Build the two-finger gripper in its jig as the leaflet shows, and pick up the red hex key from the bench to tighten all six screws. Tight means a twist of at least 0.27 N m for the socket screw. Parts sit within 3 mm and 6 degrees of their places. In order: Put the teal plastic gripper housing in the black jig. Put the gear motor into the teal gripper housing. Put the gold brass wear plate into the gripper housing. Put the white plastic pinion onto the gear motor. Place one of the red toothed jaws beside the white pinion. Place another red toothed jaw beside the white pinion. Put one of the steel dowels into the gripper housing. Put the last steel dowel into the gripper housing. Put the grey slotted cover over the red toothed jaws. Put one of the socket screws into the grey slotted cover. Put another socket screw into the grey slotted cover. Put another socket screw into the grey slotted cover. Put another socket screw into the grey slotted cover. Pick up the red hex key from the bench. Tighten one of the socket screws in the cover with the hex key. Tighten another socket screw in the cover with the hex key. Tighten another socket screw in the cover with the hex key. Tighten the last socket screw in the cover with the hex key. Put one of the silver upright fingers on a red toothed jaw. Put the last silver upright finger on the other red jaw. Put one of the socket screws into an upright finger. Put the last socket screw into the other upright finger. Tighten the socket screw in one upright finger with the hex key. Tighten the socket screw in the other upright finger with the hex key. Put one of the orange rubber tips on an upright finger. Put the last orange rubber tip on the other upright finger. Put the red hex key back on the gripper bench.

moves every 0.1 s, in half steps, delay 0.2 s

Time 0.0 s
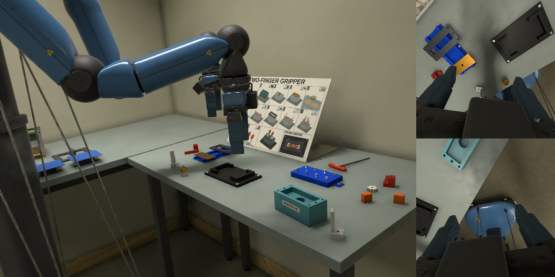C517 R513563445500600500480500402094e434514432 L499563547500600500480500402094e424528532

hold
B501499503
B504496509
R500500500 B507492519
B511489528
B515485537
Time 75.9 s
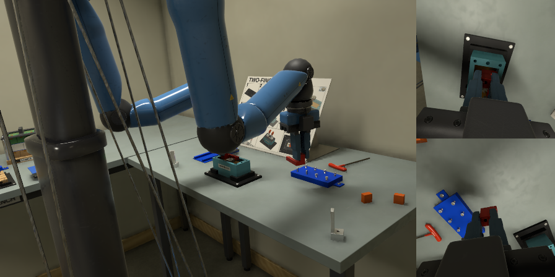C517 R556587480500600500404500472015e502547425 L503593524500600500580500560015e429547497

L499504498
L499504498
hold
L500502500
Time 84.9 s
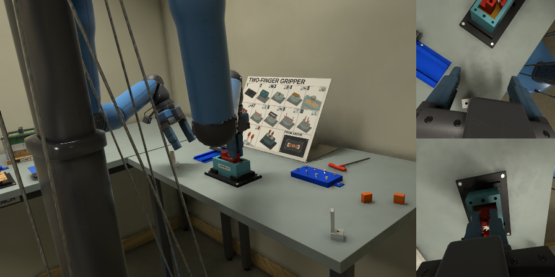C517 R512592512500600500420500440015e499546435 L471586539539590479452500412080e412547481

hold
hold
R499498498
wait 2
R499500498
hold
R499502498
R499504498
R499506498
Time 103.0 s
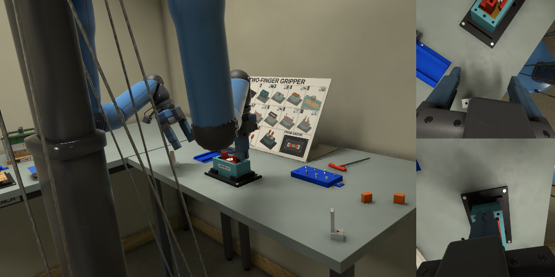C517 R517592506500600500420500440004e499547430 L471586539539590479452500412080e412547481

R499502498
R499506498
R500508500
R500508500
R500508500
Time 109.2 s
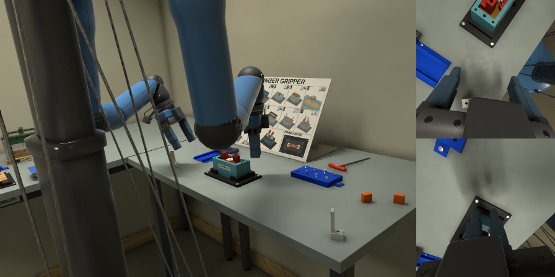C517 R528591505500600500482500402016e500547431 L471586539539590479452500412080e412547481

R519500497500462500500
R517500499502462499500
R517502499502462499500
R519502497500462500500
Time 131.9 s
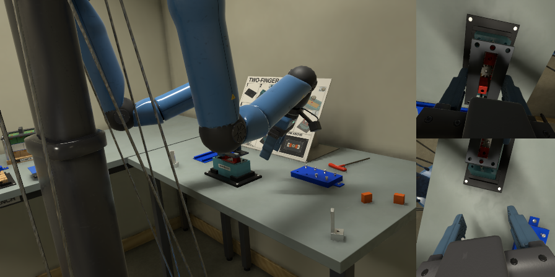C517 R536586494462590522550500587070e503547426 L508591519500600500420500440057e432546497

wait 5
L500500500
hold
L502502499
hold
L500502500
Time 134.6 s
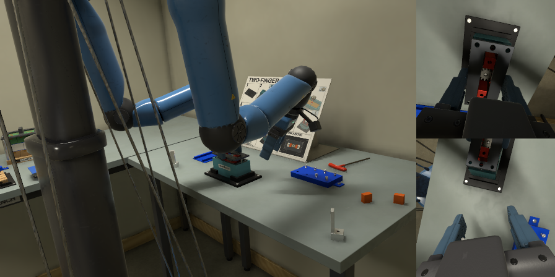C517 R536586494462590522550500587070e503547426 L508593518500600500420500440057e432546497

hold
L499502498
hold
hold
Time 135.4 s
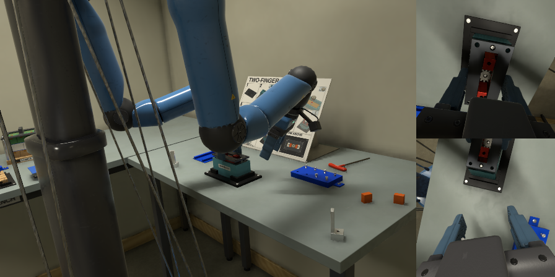C517 R536586494462590522550500587070e503547426 L508594518500600500420500440057e431546497

L501504502
L501504502
L500504500
hold
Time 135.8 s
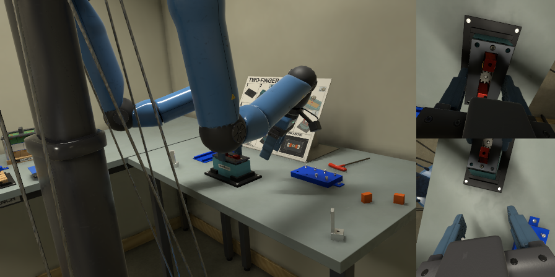C517 R536586494462590522550500587070e503547426 L508595518500600500420500440057e432546497

L499502498
L500502500
hold
hold
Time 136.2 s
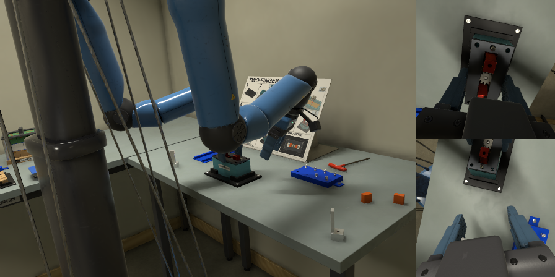C517 R536586494462590522550500587070e503547426 L508596518500600500420500440057e431546497

hold
L500502500
hold
hold
L500502500500500500514
L500502500500500500509
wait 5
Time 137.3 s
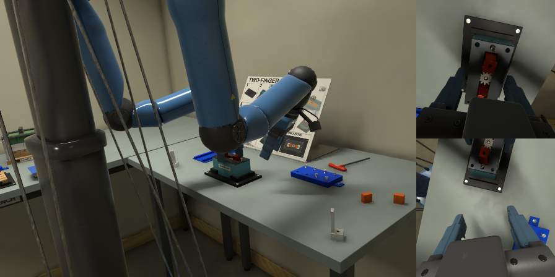C517 R535586494462590522550500587070e503547426 L508596518500600500420500440066e432546497

hold
R510502499497504497496 L500494500
R520506499495508494488 L500488500500500500503
R531510497492512491500 L498482501
R540514495490516488483 L495478504500498500506
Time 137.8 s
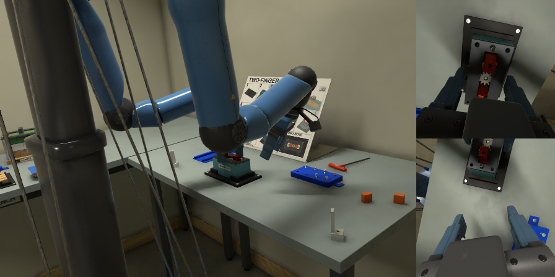C517 R537586494464591521552501586070e503547426 L508595518500600500420500440066e432546497

R550516495486520483500 L485476510499496498500
R559518495483524480489 L472476516496494495500
R560520494483526480500 L455480524491488492500
R559520493483524480488 L442484533488484492500
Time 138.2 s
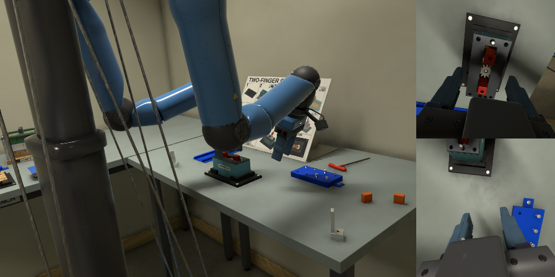C517 R545589493474595518561502579048e505547427 L506591519501600500421500439072e431547497

R557520494483524480500 L434486537488482489500
R553522495485524482497 L433490538488482489505
R546524496488516486500 L435494538487482487500
R536526496491506492497 L440496537487480485500
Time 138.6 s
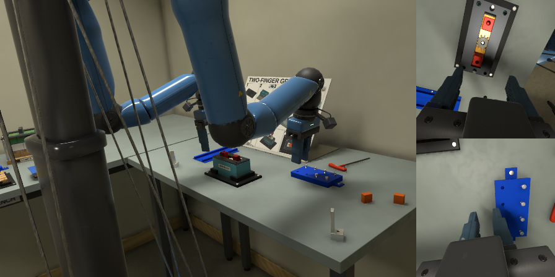C517 R560595492493599507577501564022e509546432 L492587527510599491429501429072e418548493

R526526497492502494500 L444498533486478480500
R519526497495500494500 L446500529486478480500
R512524498497500497500 L451500525487482482500
R508518501 L458500522490484485503
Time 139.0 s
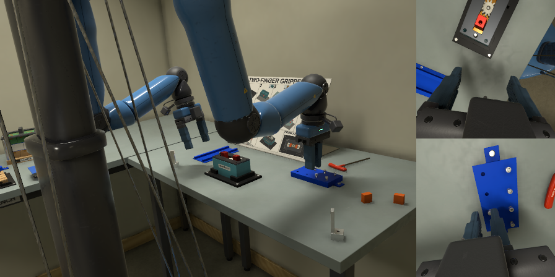C517 R567601491499600500580500560019e512545434 L479586535525595483442501419077e412547486

R504514502 L472502516493488488500
R501510502 L481502511494492492500
R500508500 L489500506
R500504500
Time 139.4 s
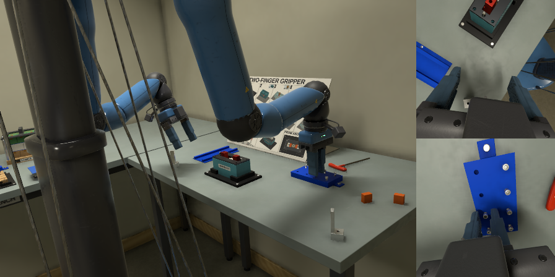C517 R569604491500600500580500560019e512545435 L471586540538590479451501413080e412547482

hold
hold
hold
R499500498500500500494
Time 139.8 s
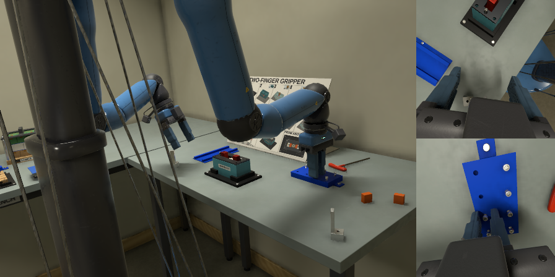C517 R569605491500600500580500560019e512545435 L470586540538590479452500412080e412547482

hold
hold
R500498500500500500504
hold
hold
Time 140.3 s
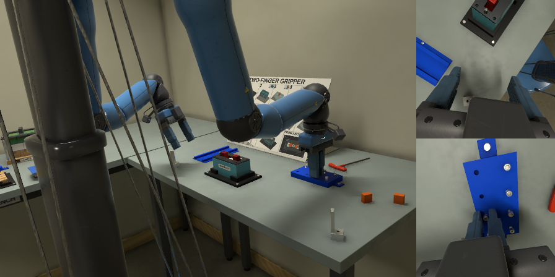C517 R569605491500600500580500560013e512545435 L470586540538590479452500412080e412547482

hold
hold
hold
hold
R500500500500500500487
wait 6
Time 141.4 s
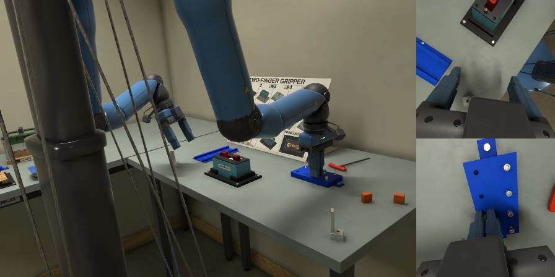C517 R569605491500600500580500560007e512545435 L470586540538590479452500412080e412547482

hold
R499496498
R499492498
R500490500
R500486500
R496474501
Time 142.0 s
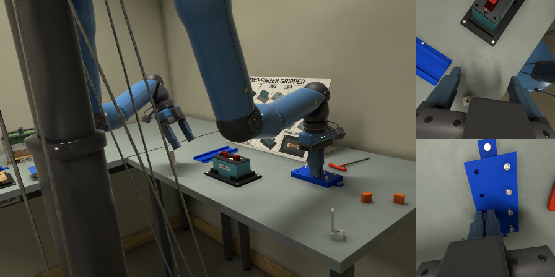C517 R569604491500600500580500560007e512545435 L470586540538590479452500412080e412547482

R491462502
R484446506
R473436512
R454448520500494500500
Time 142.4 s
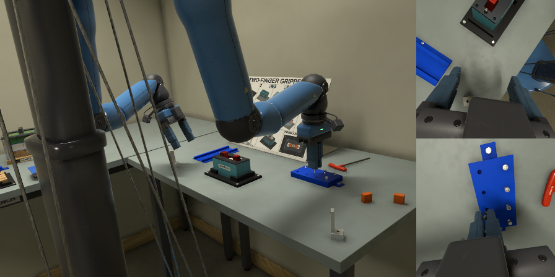C517 R567596492500600500580500560007e511545434 L470586540538590479452500412080e412547482

R438466528500486500500
R427484535498484501500
R423494536498482501500
R421496537501482502500
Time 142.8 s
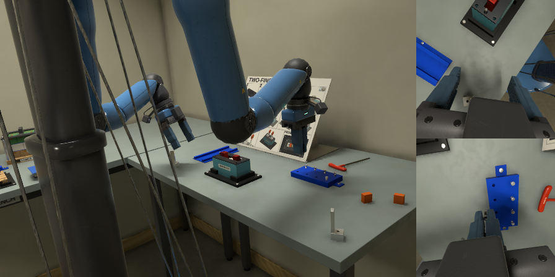C517 R554587498501600499575500566007e508546435 L470586540538590479452500412080e412547482

R420496538501482502500
R420496538501482502500
R420496538501482502500
R421496537500482500500
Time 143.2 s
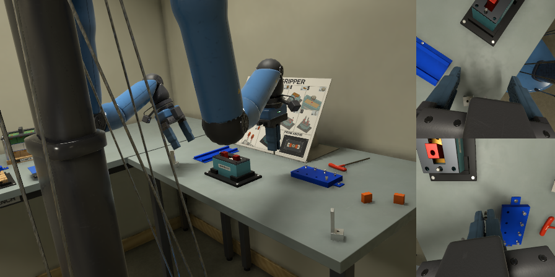C517 R539586505501600500566500575007e505546435 L470586540538590479452500412080e412547482

R423496536500482500500
R421496537500482503500
R421494540500482503500
R421494540501482502500
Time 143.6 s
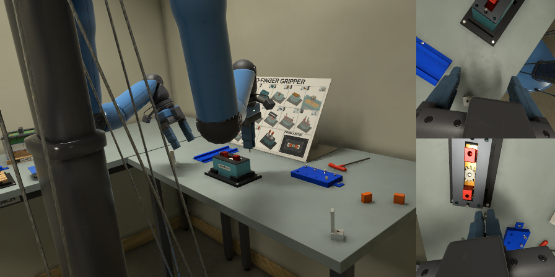C517 R519586514501600499554500584007e501545439 L470586540538590479452500412080e412547482

R421496537501482502500
R432500534500484500500
R445506528500488500500
R461512519
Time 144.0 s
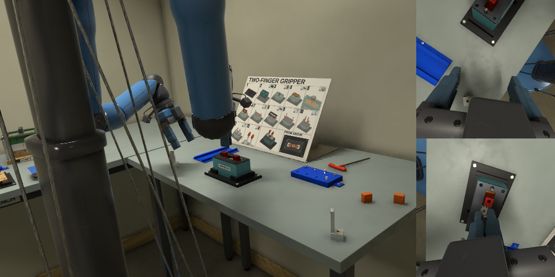C517 R502585522501600499542500591007e498544445 L470586540538590479452500412080e412547482

R476516509
R488514505
R495510504
R498510501
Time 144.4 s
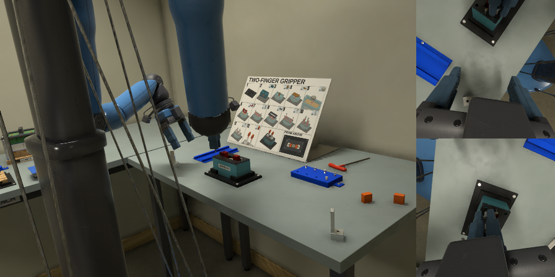C517 R496588525501600499540500592007e496543447 L470586540538590479452500412080e412547482

R500508500
R500504500
R500502500
hold
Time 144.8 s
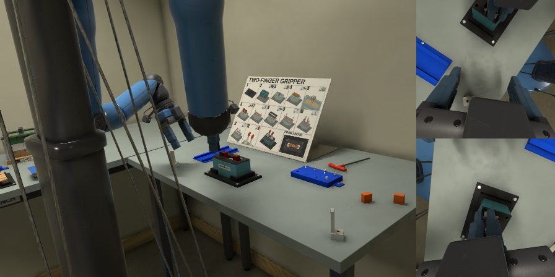C517 R496590526500600500540500592007e496543447 L470586540538590479452500412080e412547482

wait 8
R500502500
R500504500
R500504500
R500504500
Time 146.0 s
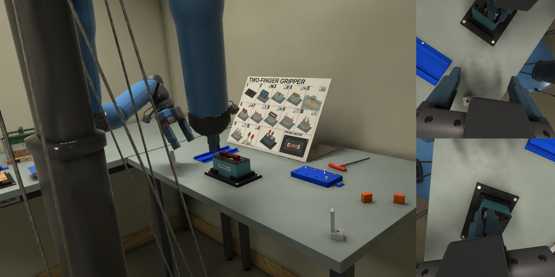C517 R496590526500600500540500592007e496543447 L470586540538590479452500412080e412547482

R499504498
hold
R500502500
R500504500
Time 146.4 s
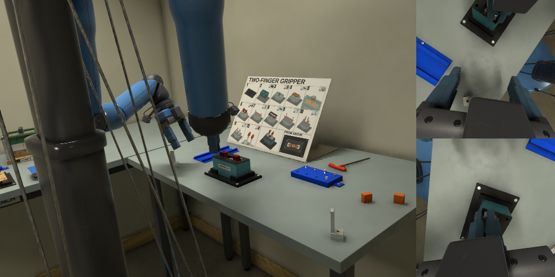C517 R496591526500600500540500592007e496543446 L470586540538590479452500412080e412547482

hold
hold
hold
R500500500
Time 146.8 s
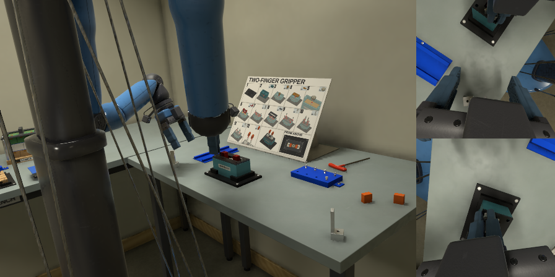C517 R495592526500600500540500592007e496543446 L470586540538590479452500412080e412547482

R500502500
hold
R501502502
hold
R500500500
hold
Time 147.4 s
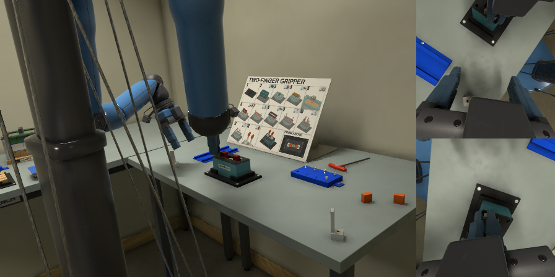C517 R496593526500600500540500592007e496543446 L470586540538590479452500412080e412547482

hold
R500502500
R500504500
hold
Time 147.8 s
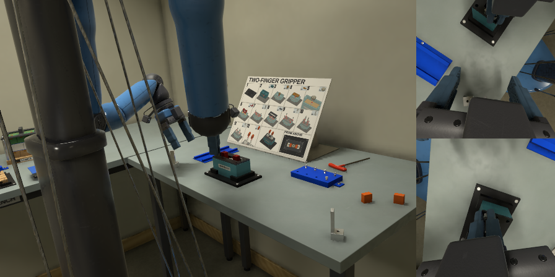C517 R496593526500600500540500592007e496543446 L470586540538590479452500412080e412547482

R500502500
R499502498
R499502498
hold
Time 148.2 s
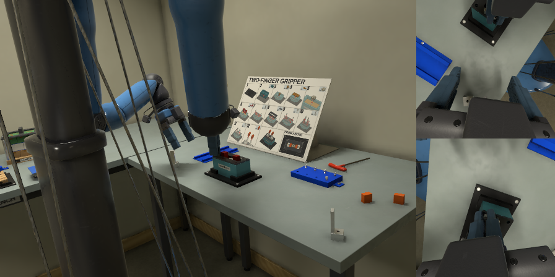C517 R496593526500600500540500592007e496543446 L470586540538590479452500412080e412547482

hold
R500502500
hold
R500504500
hold
R500506500
R500508500
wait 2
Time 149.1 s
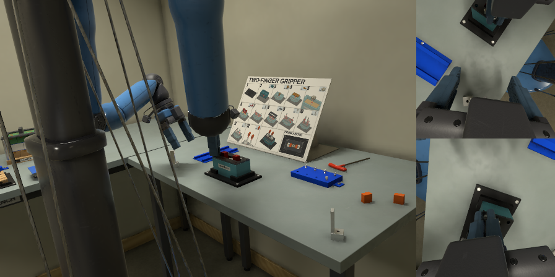C517 R496594526500600500540500592007e496543446 L470586540538590479452500412080e412547482

R500504500
R499502498
hold
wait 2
R500502500500500500514
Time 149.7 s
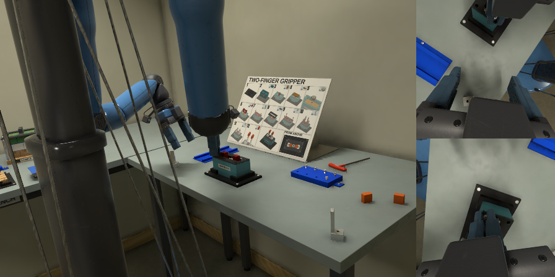C517 R496594526501600500540500592007e496543446 L470586540538590479452500412080e412547482

R500502500500500500503
hold
hold
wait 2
R499496498
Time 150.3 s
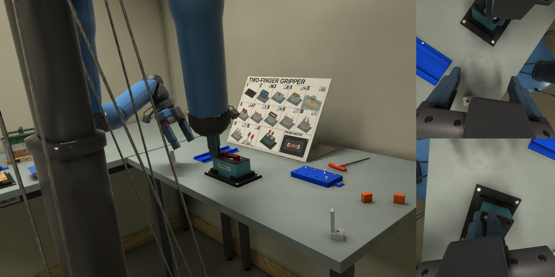C517 R496594526501600500540500592010e496544446 L470586540538590479452500412080e412547482

R499492498
R500488500
R503484500
R502482499
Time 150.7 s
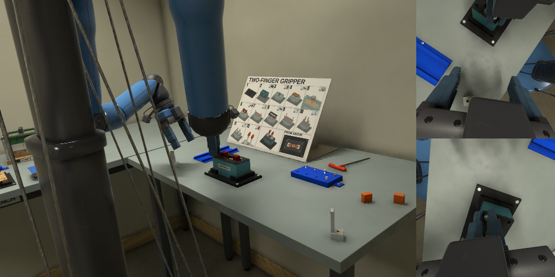C517 R495593525501600500540500592010e496544446 L470586540538590479452500412080e412547482

R503480497500500500503
R515476493
R533476486500500500504
R554486484500508500500
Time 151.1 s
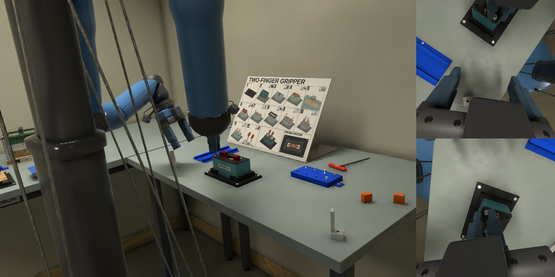C517 R496589525501600500540500592010e496543446 L470586540538590479452500412080e412547482

R573498481500516500505
R582506483500520500500
R584510485500520500500
R582512486499520498500
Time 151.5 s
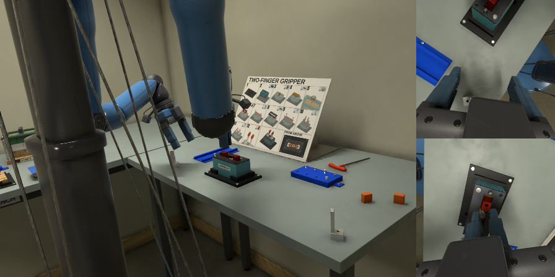C517 R507586522500600500545500589015e499544444 L470586540538590479452500412080e412547482

R582512486499520498500
R583510488500520500500
R583512488500520500505
R582512486499520498500
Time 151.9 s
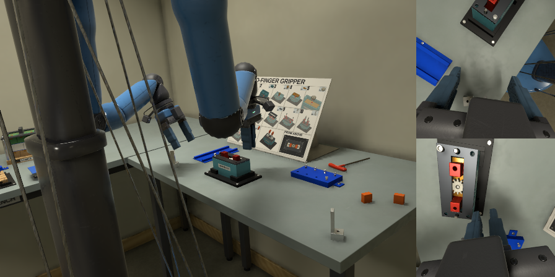C517 R526589519500600500559500581015e504544443 L470586540538590479452500412080e412547482

R584510485499520498503
R584510485502520499500
R582512486502520499500
R573512488499518498500
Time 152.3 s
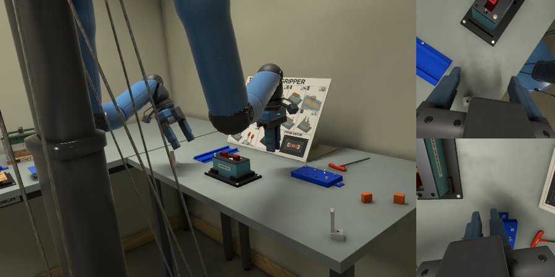C517 R545591516500600499571501571021e509543445 L470586540538590479452500412080e412547482

R564516489499514498500
R544524490502508499500
R525532492
R515532496
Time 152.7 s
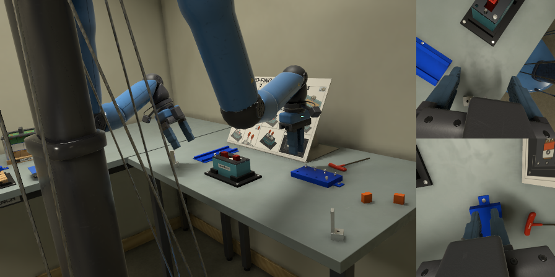C517 R561595513500600499579501561018e516541447 L470586540538590479452500412080e412547482

R512528498
R509522498
R503516497
R500512500
